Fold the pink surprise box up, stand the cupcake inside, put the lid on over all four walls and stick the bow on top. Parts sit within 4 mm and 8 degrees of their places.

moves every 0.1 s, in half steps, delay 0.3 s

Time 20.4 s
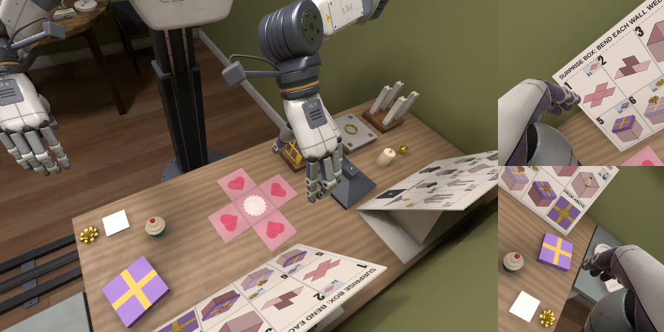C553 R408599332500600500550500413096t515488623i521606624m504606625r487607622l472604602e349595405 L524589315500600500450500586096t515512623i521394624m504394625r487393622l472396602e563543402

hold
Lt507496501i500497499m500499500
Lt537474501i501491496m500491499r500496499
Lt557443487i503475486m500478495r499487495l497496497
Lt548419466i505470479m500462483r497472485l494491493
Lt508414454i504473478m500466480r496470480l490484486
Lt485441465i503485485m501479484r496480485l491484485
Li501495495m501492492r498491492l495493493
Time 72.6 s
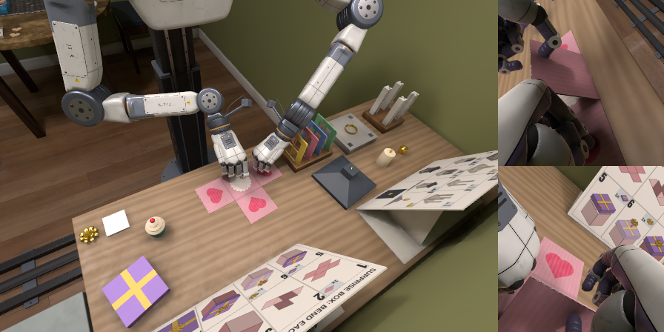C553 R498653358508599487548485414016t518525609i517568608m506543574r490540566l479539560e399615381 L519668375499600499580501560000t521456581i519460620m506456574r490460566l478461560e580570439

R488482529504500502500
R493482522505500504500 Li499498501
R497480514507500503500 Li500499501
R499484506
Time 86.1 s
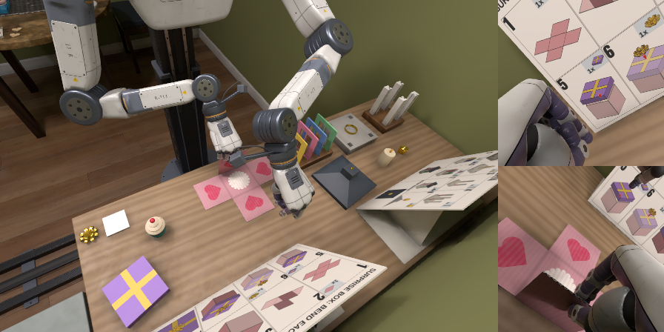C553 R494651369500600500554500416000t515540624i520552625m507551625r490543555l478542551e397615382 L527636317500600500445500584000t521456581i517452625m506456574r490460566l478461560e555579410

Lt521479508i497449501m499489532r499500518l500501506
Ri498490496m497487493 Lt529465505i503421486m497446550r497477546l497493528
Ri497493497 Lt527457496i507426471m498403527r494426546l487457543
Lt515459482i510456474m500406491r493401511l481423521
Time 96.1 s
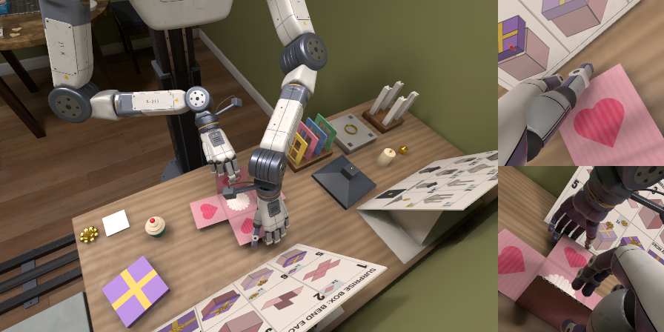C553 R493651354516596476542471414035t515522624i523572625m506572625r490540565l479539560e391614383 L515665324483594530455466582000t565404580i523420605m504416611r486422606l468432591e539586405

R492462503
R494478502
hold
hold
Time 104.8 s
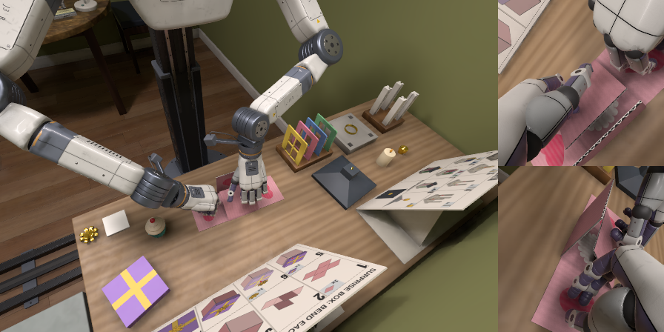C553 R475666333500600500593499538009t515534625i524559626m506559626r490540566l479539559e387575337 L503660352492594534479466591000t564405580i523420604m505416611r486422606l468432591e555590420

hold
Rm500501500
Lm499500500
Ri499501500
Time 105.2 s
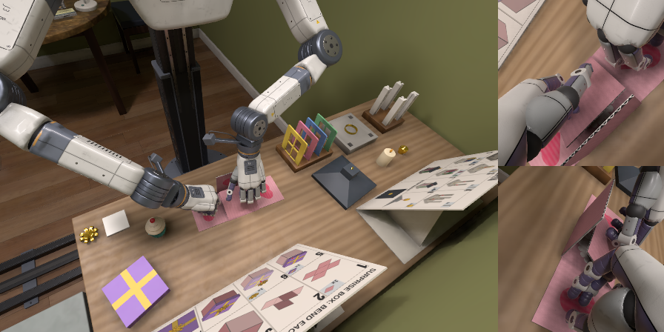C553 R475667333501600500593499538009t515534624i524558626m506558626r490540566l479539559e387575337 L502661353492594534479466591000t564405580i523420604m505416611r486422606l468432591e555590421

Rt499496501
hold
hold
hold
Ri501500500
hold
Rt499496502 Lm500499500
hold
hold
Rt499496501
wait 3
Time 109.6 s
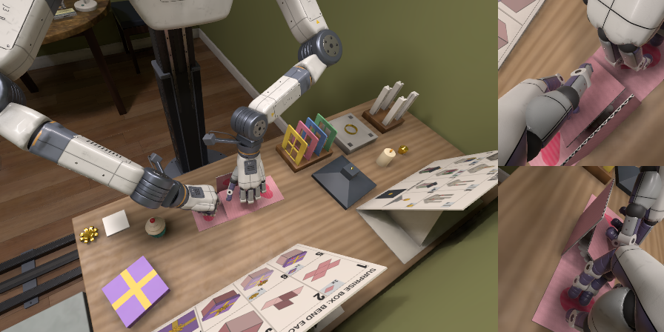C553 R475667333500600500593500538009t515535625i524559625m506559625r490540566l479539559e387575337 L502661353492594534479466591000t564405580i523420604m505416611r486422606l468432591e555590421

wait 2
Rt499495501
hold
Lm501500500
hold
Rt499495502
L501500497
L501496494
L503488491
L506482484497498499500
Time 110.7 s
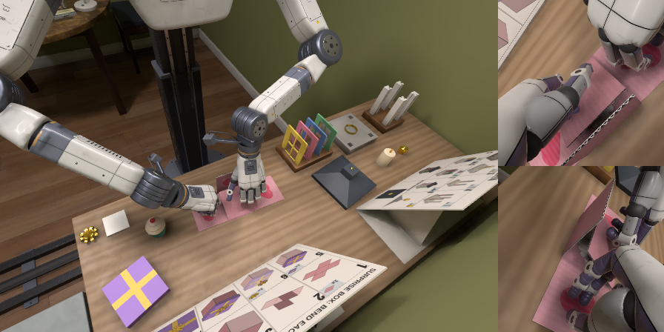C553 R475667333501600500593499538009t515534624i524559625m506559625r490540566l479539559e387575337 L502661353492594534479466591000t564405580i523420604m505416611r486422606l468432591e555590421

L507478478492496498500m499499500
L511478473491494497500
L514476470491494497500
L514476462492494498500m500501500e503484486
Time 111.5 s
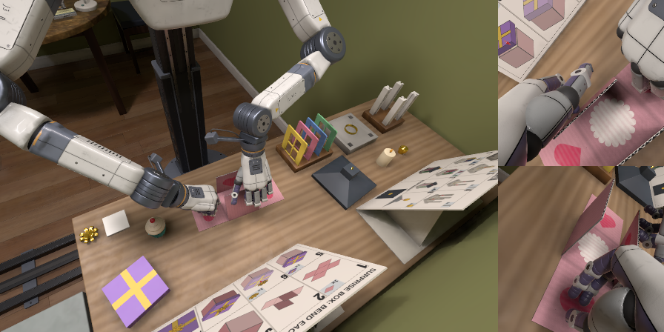C553 R475667333500600500593500538009t515535625i524559625m506559625r490540566l479539559e387575337 L506653345493596526474473593000t564405580i523420604m505416611r486422606l468432591e556588419

L512482468491494497500
Rt498495501 L509472477491494497500
L505462482491494497500
L502462492491496497500
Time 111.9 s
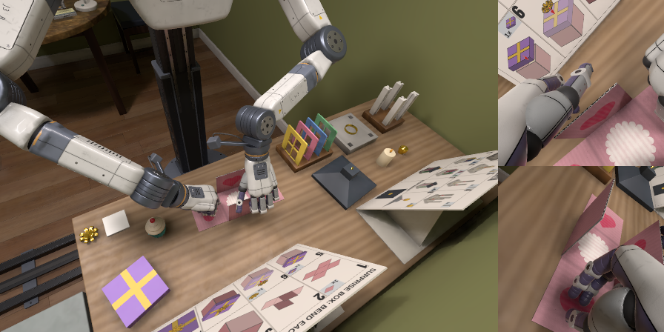C553 R475667333500600500593500538009t515535625i524559625m506559625r490540566l479539559e387575337 L508650337494598519470480593000t564405580i523420604m505416611r486422606l468432591e555586417

L498468501491496497500
L498482504
L498494501497498499500
hold
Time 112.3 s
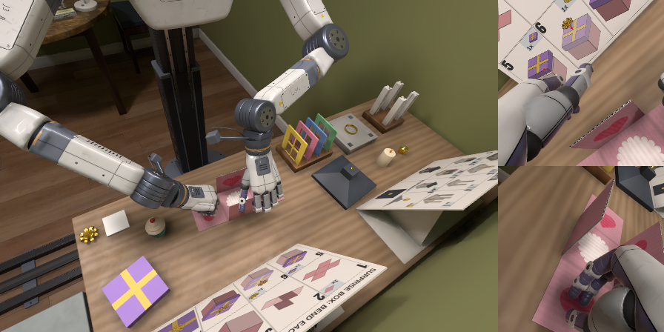C553 R475667333500600500593499538009t515535625i524559625m506559625r490540566l479539559e387575337 L509643334495599512467487594000t564405580i523420604m505416611r486422606l468432591e556585416

hold
Rt499495500
hold
hold
hold
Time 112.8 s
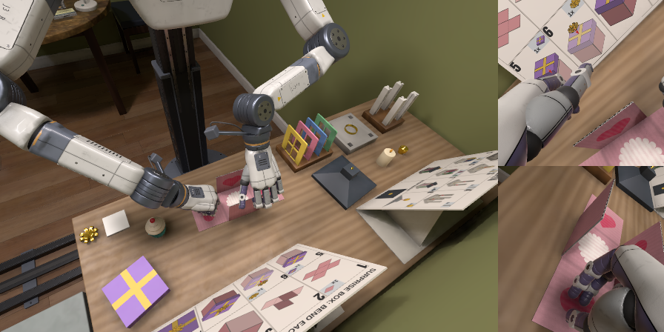C553 R475667333500600500593499538009t515535625i524559625m506559625r490540566l479539559e387575337 L509642335496599510466490593000t564405580i523420604m505416611r486422606l468432591e557585417

L499502498
Rt499496502
hold
L502502499
Li500500501
Lt507509506i499497507m500504499r500501500
Lt512537524i497490516m500519492r501511496l500504499
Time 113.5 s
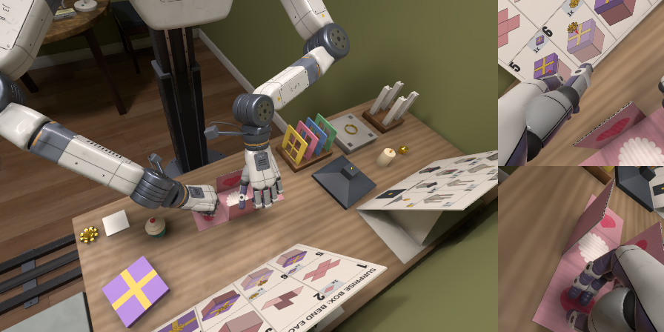C553 R475667333501600500593499538009t515535624i524559625m506559625r490540566l479539559e387575337 L509642335496599510466490593000t564405580i523420604m505416611r486422606l468432591e557585417

Lt495568539i494481517m500532481r502527484l503515493
Lt457586537i494480510m501532470r503533473l507524482
L501502497t447569520i497489503m500519475r502523470l509523473
Li498497500m501508485
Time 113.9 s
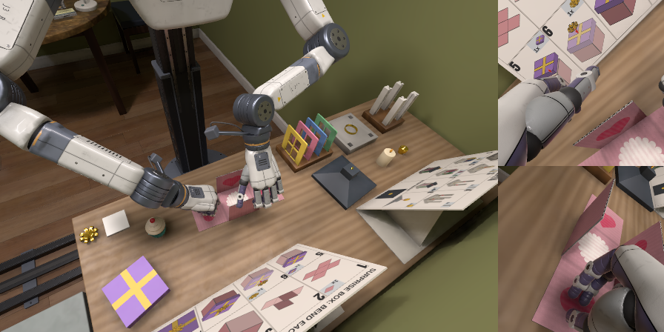C553 R475667333500600500593499538009t515535624i524559625m506559625r490540566l479539559e387575337 L509642335496599510466490593000t572417589i522414614m505424609r487425605l468433591e557585417

Lt483518497i498500500m501502494l505503489
Lt490507498m501501497r500501495l502501495
Lt493493500i499505501r500501496l501500497
L502500503498500504500t496489501i500511502
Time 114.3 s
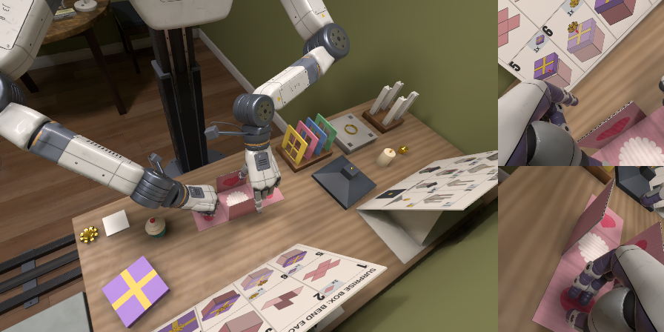C553 R475667333500600500593500538009t515535624i524559625m506559625r490540566l479539559e387575337 L509642335496599510466490593064t525505625i517395624m505455578r490458572l478460565e557585417

L505496511495498511500t498487500i500514501e521500522
L507494522490496518500t499489500i500512500
L510492529487496523500t500489500i500510500
L508494538484496530500t500486500i500511500
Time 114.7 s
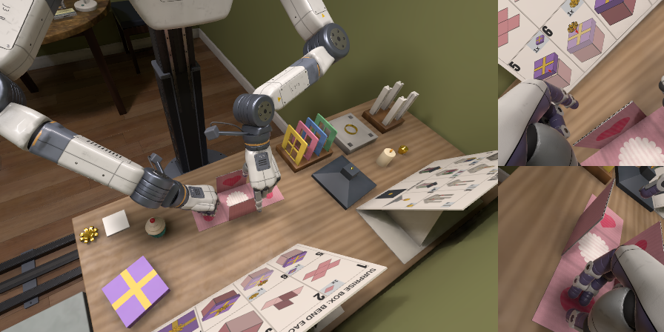C553 R475667333501600500593499538009t515535624i524559625m506559625r490540566l479539559e387575337 L509642335495599509466490593059t516503625i515401625m506456575r490460567l479461560e557585417

L507494541482494531500t500488500i500511500
L505500544481494534500t500490500i500511500
L502502544481494534500t500491500i500512500
L499508546481494534500t500492500i500506500e520512589
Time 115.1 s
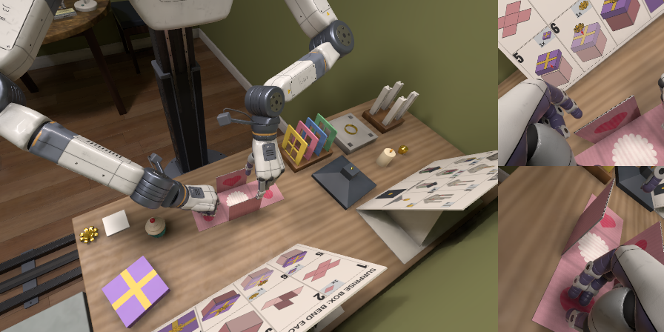C553 R475667333500600500593500538009t515535624i524559625m506559625r490540566l479539559e387575337 L510640341481598501465493593037t515488625i515417626m506456575r490460567l479461560e564587428

L495512547481494534500t500497500i500506500
L491520542480494532500t500496500i500504500
L487526535482494531500t500496499i500506499m500500499r500500499
L482530526487496523500t501487497i502514496m500500497r500500497l500500498
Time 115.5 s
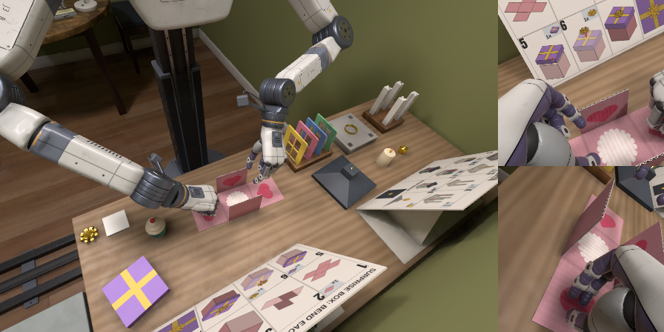C553 R475667333500600500593499538009t515535624i524559625m506559625r490540566l479539559e387575337 L509640349460591487462496592017t515476625i515431626m507456575r490460567l479461560e569590445

L478532521493498514500t500499500i499500500m499500500r501500500l500501500
L479530512i499495501m500500501r500500501l500500501
L481526503
L487520494
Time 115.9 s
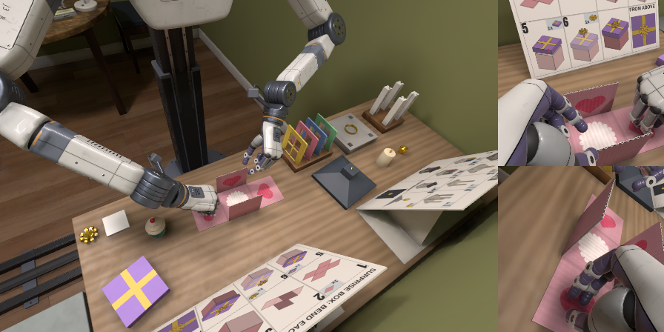C553 R475667333501600500593499538009t515535624i524559625m506559625r490540566l479539559e387575337 L506644356444579475459499591006t515469624i516439624m507456573r490460565l479461559e568594460

L490516492
hold
hold
hold
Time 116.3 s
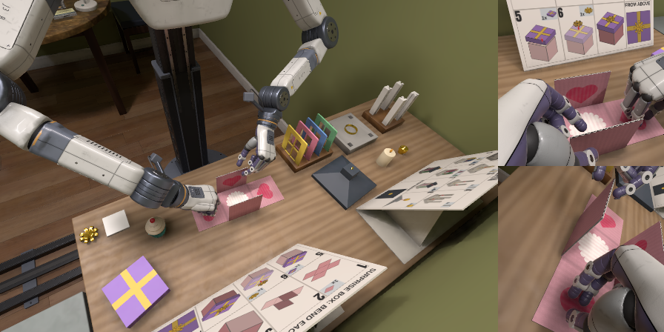C553 R475667333501600500593499538009t515535624i524559625m506559625r490540566l479539559e387575337 L503648358442577474459500591011t515471624i515435625m507456574r490460566l478461560e564598462

hold
hold
hold
L501500497
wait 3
Rt499496501 L501502497t500494500i500505500
L501504497
L501506497t500495500i501505500
Lt500495500i501505500
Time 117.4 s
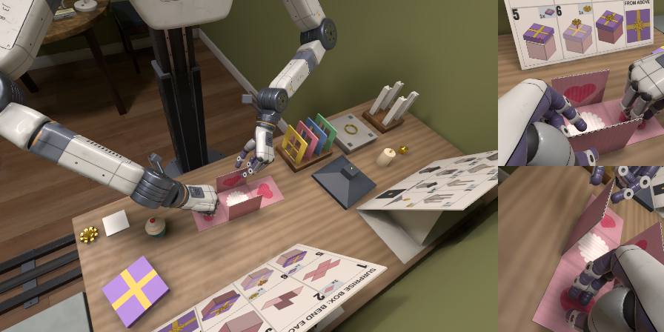C553 R475667333500600500593500538009t515535624i524559625m506559625r490540566l479539559e387575337 L502649357442577474459500591011t515472624i515434625m507456574r490460566l478461560e564598461

Lt500496500i501505500
Lt500495500i500505500
Lt500495500i500505500
Lt500495500i501505500
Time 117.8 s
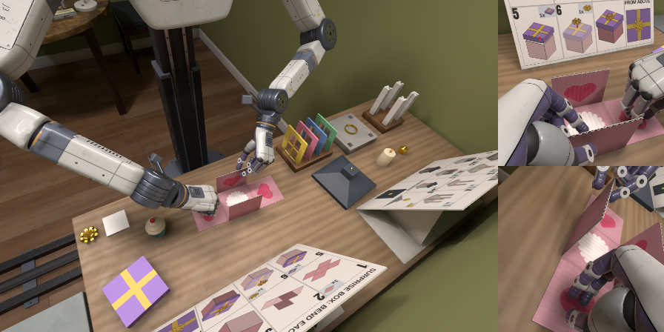C553 R475667333500600500593500538009t515535624i524559625m506559625r490540566l479539559e387575337 L502650357442577474459500591001t515465624i516440626m507456574r490460566l478461560e563599461

Lt500497499i501504499
Lt501492497i502509497m500500498r500500498l501500498
Lt501487494i502513494m500500497r500500497
Lt501486494i502514494m500500497r500500497l501500497
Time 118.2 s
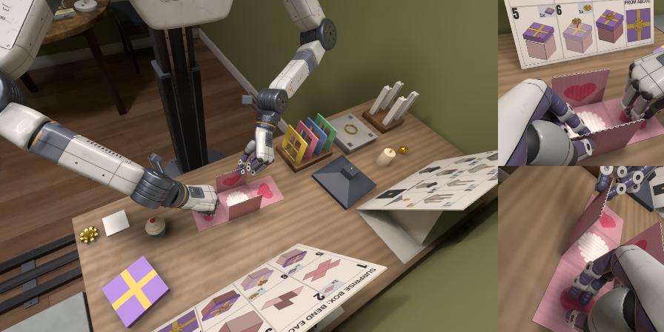C553 R475667333500600500593500538009t515535624i524559625m506559625r490540566l479539559e387575337 L502650357442577474459500591000t515460625i516445626m507456574r490460566l478461560e563599461

R494506499 Lt501485494i502514494m500500497r500500497
R492498498501498497500 Lm500500497r500500497l501500497
R491486497502496496500 Lt502486495m500500497r500500497
R491478497503494493500t500496500 Lm500500497r500500497l500500498
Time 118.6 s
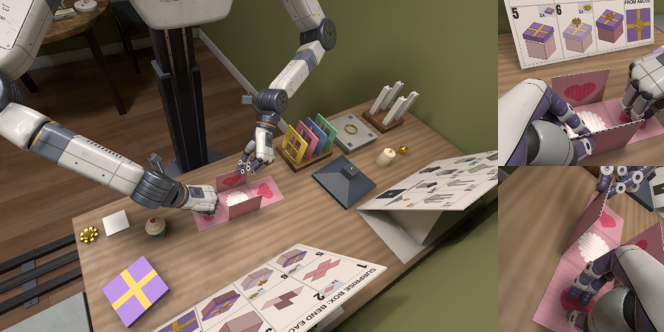C553 R475667333500600500593499538009t515535624i524559625m506559625r490540566l479539559e387575337 L502650357442577474459500591000t515459624i517447625m507456571r490460564l479461558e563599461

R490468499503496491500t501501499 Lm500500497r500499497l500500498
R484464498506498487500t501503499
R481460496508500483500 Lm500500497r500499498l500499498
R478462493510500482500 L500502500
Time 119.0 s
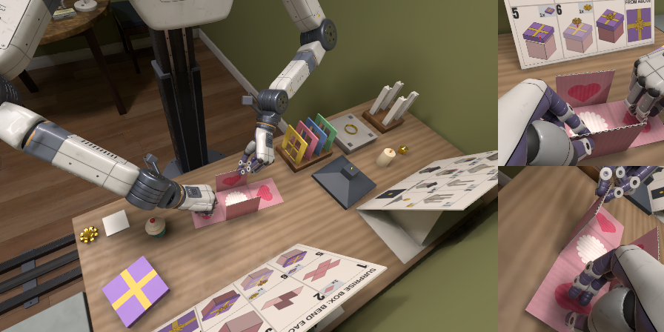C553 R474664333503600501592497540013t514531625i524559625m506559625r490540566l479539559e384574337 L502650357442577474459499591000t515459624i516447625m507456568r490460560l479461554e563599461

R480464492510500482500t500501500
R480464492510500482500 Lm500499498r500499499l500499499
R482472495506500484500
Re486494504
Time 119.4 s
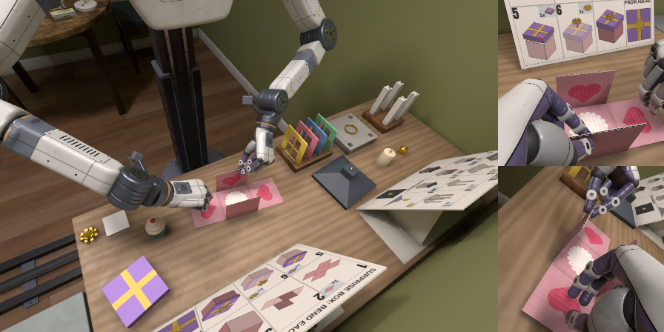C553 R471657332513599506590486540010t515534624i524559625m506559625r490540566l479539559e377573340 L502650357442577474459499591000t515459624i516447625m507456564r490459558l479460552e563599461

Lr499499499
R502500499
hold
hold
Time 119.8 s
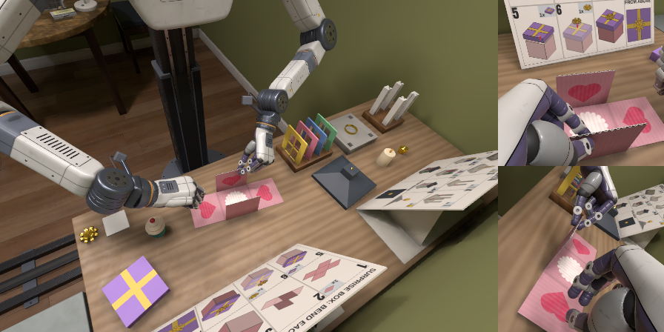C553 R468651331523597510588475540009t515534624i524559625m506559625r490540566l479539559e371573343 L502650357442577474459499591000t515459624i516447625m507455562r490458557l478459551e563599461

hold
Rt500495501i500507502m500497498
Rt500481503i499522504m499487485
Rt500468502i495535501m499483466
Rt500462498i492535496m501490458
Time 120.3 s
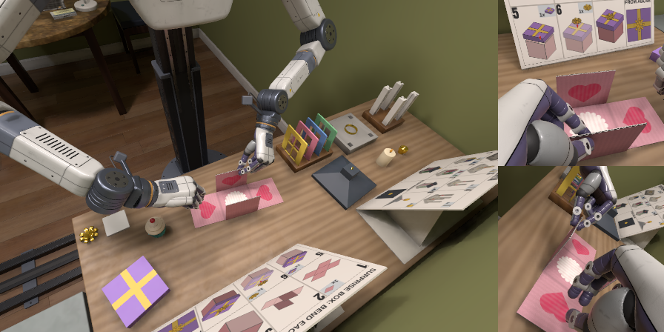C553 R468651331523597510588475540010t515534624i524560625m506559625r490540566l479539559e371572342 L502650357442577474459499591000t515459624i516447625m507455562r490458556l478459551e563599461

Rt500472496i493523495m501500468
Rm501502485
hold
Rm500500499
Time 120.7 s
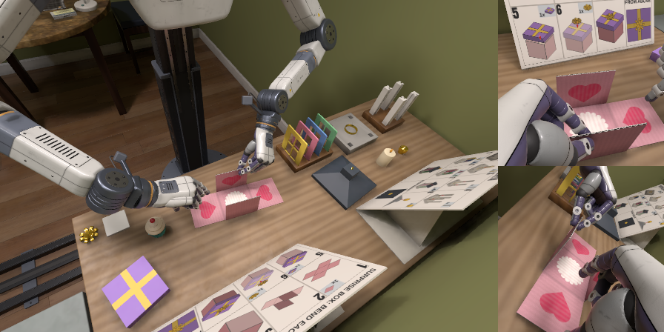C553 R468651331523597510588475540058t515497626i518599626m506542583r490540566l479539559e371572342 L502650357442577474459499591000t515459624i516447625m507455562r490458556l478459551e563599461

Rt500505501i499495501
R499504503502500499500t500511501i499489501 L503500501498500504500
R499510503502502496500t500514500i500486500 L506500501497500507500
R499516506504504492500t500512497i500487494 L509502503496500512500
R499520506505504489500t500511491i500487485 L512502504495500515500
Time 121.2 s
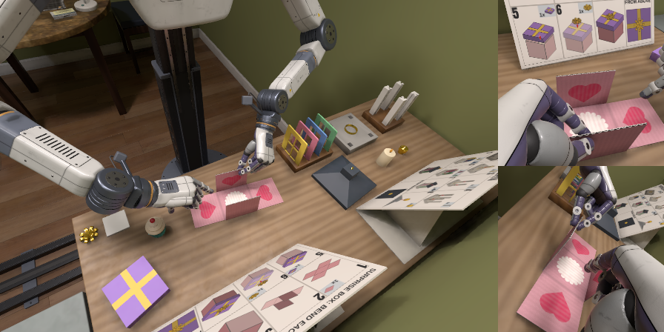C553 R468651331523597510588475540069t515490624i515603624m506544575r490540566l479539559e371572342 L502650357442577474459499591000t515459624i516447625m507455562r490458556l478459551e563599461

R497524507506506487500t501512484i501489484 L516500506493500519500
R497526507505506485500t501509486i502490490 L516500506493500519500
R497526507506506487500t501511491i502490496 L516502506492500520500
R499522506504506488500t501510497i501494499 L513502506493500519500
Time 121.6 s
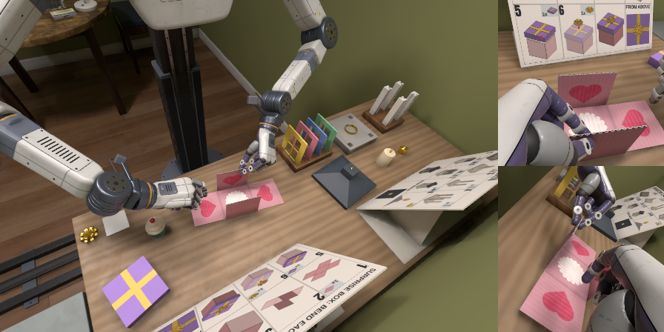C553 R468654332527595512588470537041t515507621i515583618m506544575r490540566l479539559e371575344 L503650357436572472459499591000t515459624i516447625m507455562r490458556l478459551e564598463

R498516504503504491500t500506499i500495500 L512502504495500515500
R498512504503504493500 L511502502497500509500
R498506501502502496500 L506502501497500507500
Ri500499500
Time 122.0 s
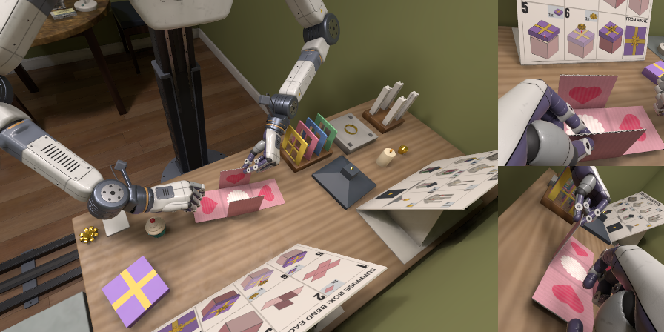C553 R468658333536592514586461532021t517521607i517571607m506544575r490540566l479539559e370581349 L506650359428562469459498591000t515459624i516447625m507455562r490458556l478459551e566596466

hold
Rt501502500
Rt501502499i501496498m500500499r500500499 Lt503486495
Rt500502500i500499500r499500500
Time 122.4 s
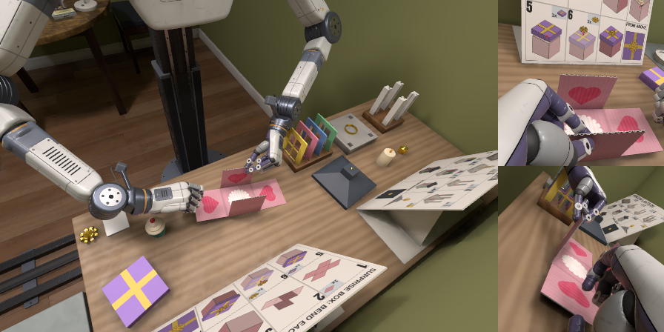C553 R467660334540591515585458530017t516524606i517568608m506544575r490540566l479539559e370583351 L507650359425558468459498591000t515459624i516447625m507455562r490458556l478459551e567595466

Rt500501500i500501500
Rm500500501 L497500502
hold
hold
hold
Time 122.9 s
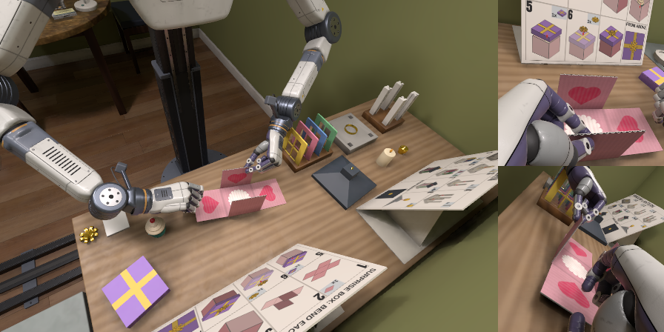C553 R468660334539591515585458530014t517526606i517567607m506544574r490540566l479539559e370583351 L507650359425558468459498591000t515459624i516447625m507455562r490458556l478459551e567595466

Lt504482493i503517493m500500501
L500498500t505472487i505527486
L500494500t506468483i506532481
L500490500t505468483i505533480
L500484500
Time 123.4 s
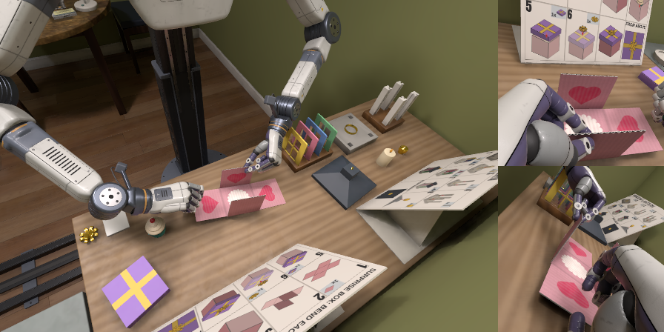C553 R468660334539591515585458530015t517526606i517568607m506544575r490540566l479539559e370583351 L507650359425558468459498591000t516458624i518447626m507455563r490458556l478459551e567595467

L501482502
L503482501m500500499
L500488500
L502492499
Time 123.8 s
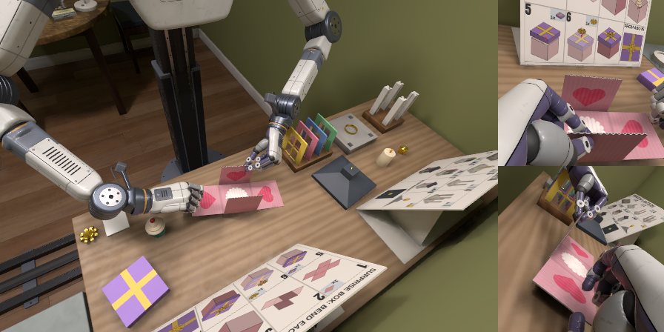C553 R467660334539591515585458530015t517526606i517568607m506544575r490540566l479539559e370583351 L507647359425558468459498591000t515457624i517447625m507455563r490458556l478459551e567595467

hold
hold
hold
R500504500 L497500499500496500500
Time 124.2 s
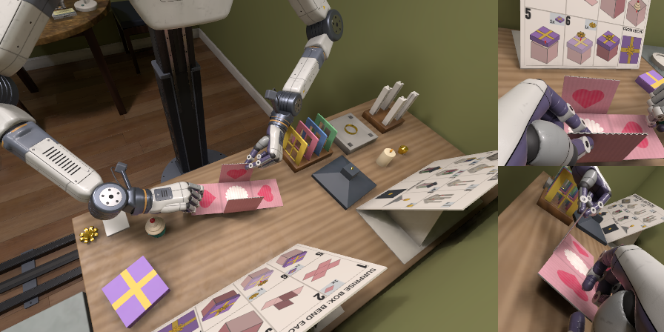C553 R467660334539591515585458530015t517526606i517568607m506544575r490540566l479539559e370583351 L507645359425558468459498591000t515457624i517447625m507455562r490458556l478459551e568594467

R500506500500498500500 L498500501500492500500
R501508502499498498500 L497500502500486500500
R503510501501498497500 L499500503500480500500e456538536
R503512505501496497500 L497500502500478500500t508468483
